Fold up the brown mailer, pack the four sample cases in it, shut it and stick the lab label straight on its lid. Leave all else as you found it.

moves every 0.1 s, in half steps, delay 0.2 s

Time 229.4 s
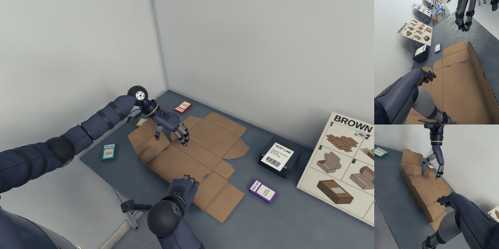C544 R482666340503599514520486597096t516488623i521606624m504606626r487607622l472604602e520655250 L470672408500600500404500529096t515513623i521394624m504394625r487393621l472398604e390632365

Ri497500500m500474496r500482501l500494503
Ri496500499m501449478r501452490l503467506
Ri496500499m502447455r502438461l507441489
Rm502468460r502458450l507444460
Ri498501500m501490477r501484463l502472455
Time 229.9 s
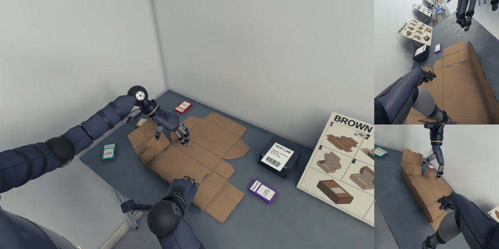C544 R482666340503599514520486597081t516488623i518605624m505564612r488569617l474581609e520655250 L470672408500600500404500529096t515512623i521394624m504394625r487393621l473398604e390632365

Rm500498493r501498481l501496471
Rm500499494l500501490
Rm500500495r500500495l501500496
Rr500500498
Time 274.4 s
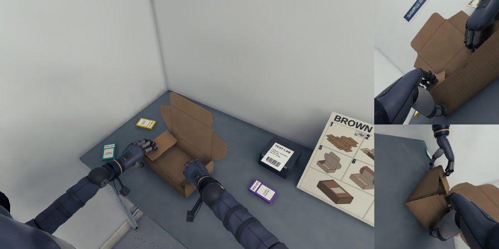C544 R494693380517582555427473562042t515519624i521578625m505575625r487574622l473575610e545640273 L445688402535576555441563450064t515490625i521413625m504408625r487411621l472416609e361667305

R515512498515496490500t504534488i499483496m500493498
R509516496505496489500t504530488i499480495m500490498r500496500l500496500 Lt501499500i500500501m501506500
R507524498500498492500t503525490m500490498r500493500l500493500 Lt501500500i500499500r501501500
R509534496500500494500t502521492i500484496r500493500l500493500 Lt500501500m500505500
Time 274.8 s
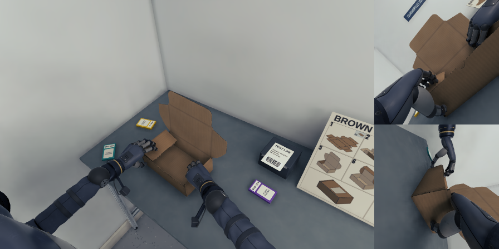C544 R497694380520575563424472558020t516534622i521569624m505569624r487572622l473574610e544643269 L445688402535576555441563449063t515489625i521413625m504409626r487411621l472416609e361667305

R510544494503500497500t502516495i500492498m500497500 Lt500498500i500501500m500506500
R512552495t502508497i500498499m500500501
R512556495t502503499i499501500m500502500 Lt500503500r500503500l501498500
R503504505500500500500t502502500i500501500m500502500 L503504505500500500500t500504500
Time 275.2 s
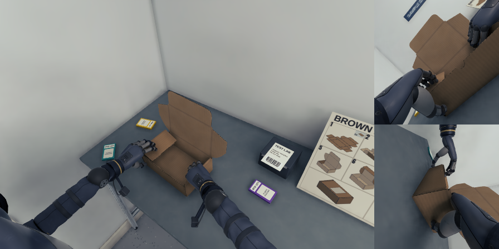C544 R496695379519576562425471559016t514534622i521565624m504565624r487566622l472567610e543643270 L445688401535576555441563449063t515489625i521413626m504409626r488411621l472416609e361667305

Ri500501500 Lm500507500r500503501
Rt502504500i500498500m500498500r500498499l500498499 Lm500507500l500499500
L499504502m500507500r500502501
Lm501507499l499499500
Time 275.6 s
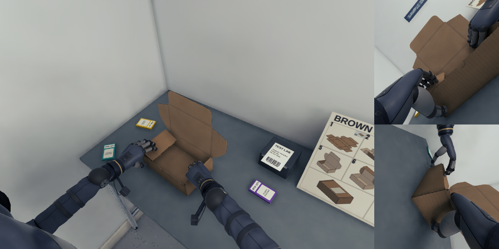C544 R497695380518578560425471560019t515533623i521567624m504567624r487566622l472567609e544642271 L445688402535575555442564450065t515492625i521414626m504411626r488413622l473413609e361667305

R502506501503498495500t501508498i500496499m500497500 Lm501508499l499499500
R507508498500494485500t502520492i500490497m500494498r501497499 Ll499499500
R510510494498490477500t503532485i499483495m500491497r501496499 Lr500502499l500499500
R510512494499492481500i499484495r501496499l500499500 Lm500507499
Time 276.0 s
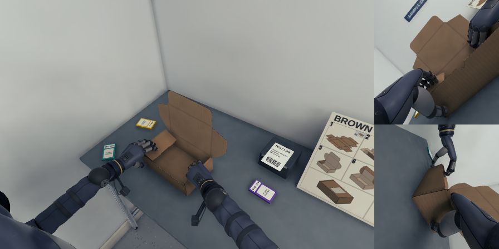C544 R497695380520577561423474558016t515535623i521565624m504565625r487565621l472566609e545641271 L445687402535575555442564450064t515492625i521414626m504412625r488413622l472412609e361667305

R507512496505494491500t502530485i499484494m500491497r500496499l500499500
R507510496514496504500t502530485i499484494 Lm499507500r499500500
R509508496523496514500m500492497l500499500 Lm499507500
R509508496528496520500t502531484
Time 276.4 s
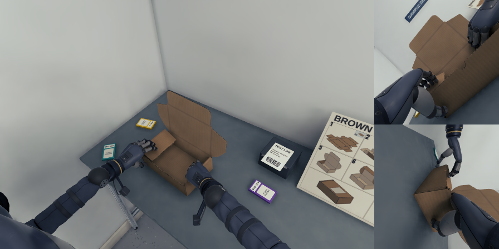C544 R497694380522577561420478556009t515537622i520561624m504561624r488562621l473565609e546639273 L445687402536575555442564450064t515493625i521414626m504413625r487414621l473411609e361667305

R509506496530496520500i500486495
R507506498524496512500 Lr501499500
R507506498i500489496m500494497 L498510506
hold
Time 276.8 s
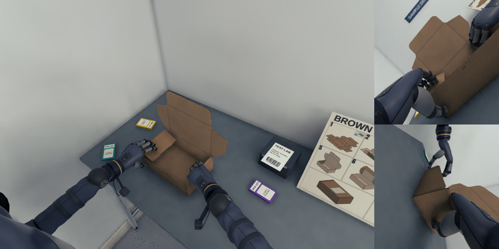C544 R497694380514572568425462555010t513535623i520558623m504561624r488563621l473567609e542645266 L445687401536575556442565451065t516494625i521414626m505414625r487414621l473411609e360667305

Lm499506501
hold
hold
R504508499506492493500 Lt499499500m498506501
R504510499496492482500
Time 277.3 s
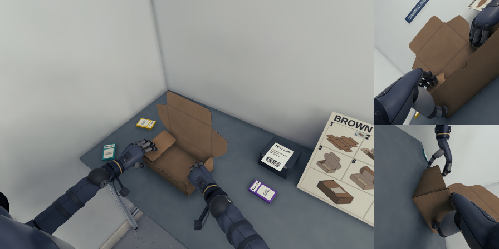C544 R497694380514572568425463555010t513535623i520558623m504560624r488563621l473568609e542646265 L446687401536575556442565451065t516494625i521414626m505414625r488413621l473411609e360667305

R504510501492492477500t505533483
R502512501491492479500 Lt499498499
R499508502506494493500t504531484i500488496m501492497r500497499l500496500
R499506502520496510500i500487495m501491497
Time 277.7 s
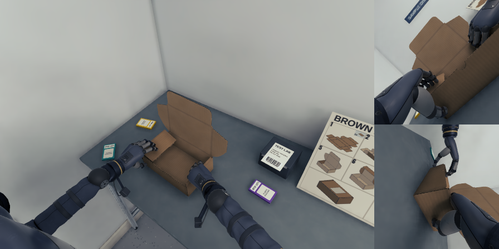C544 R498695379522577560421478557004t514540622i520559623m504560624r488562621l473566609e547638273 L446687401536575556441564451065t515494624i521414626m503414626r488413621l473411609e360667305

R500504500528498518500
R502504499530498520500t503532483i500489496m500493498l500496499
R505504497t504534482i500491497m500495498r500498500 Lt499498501m500505500
R505504497519492507500i500493498 Lt499498501
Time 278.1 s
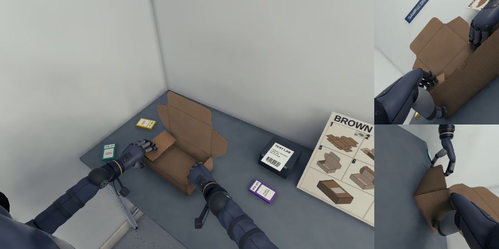C544 R497695380515573567425464556005t513536623i520555622m505557624r488562621l473567610e543645267 L445687401536575556442565451065t515494624i521414626m504414626r488413621l473411609e360667304

hold
R505504497515490504500 Lm499505499
hold
hold
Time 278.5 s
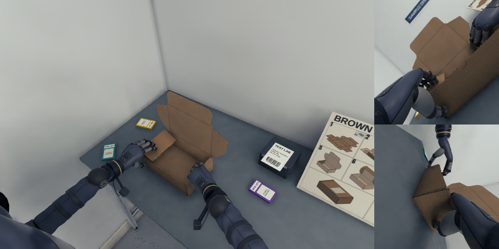C544 R497694379516572567426463556005t513536623i521556623m505557624r487562621l473567610e542646265 L445687401536575556442565451065t515493624i521414626m504413625r488413621l473411609e360667304

R504506499507488496500 Lm499506500
R504508499498488485500 Lt500498500
R504510499494490484500 Lm499507501
R502514501496492484500i500491497m500493497r500496499
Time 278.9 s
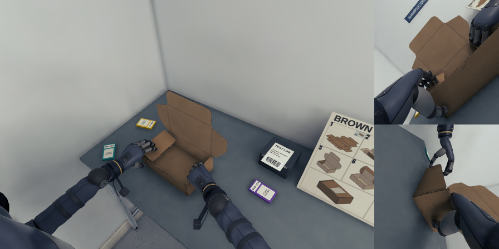C544 R498694379519574564423471557004t513538622i521557623m505559625r487562621l473566609e544642269 L445687401536575555441564450065t515493624i521414626m504413625r488413621l473411609e360667305

R502518501
R502524501507496498500i499488496m500492496
R502530501510498501500
R502536501512498501500t506531484i499486494m500492496r501495498l500497500
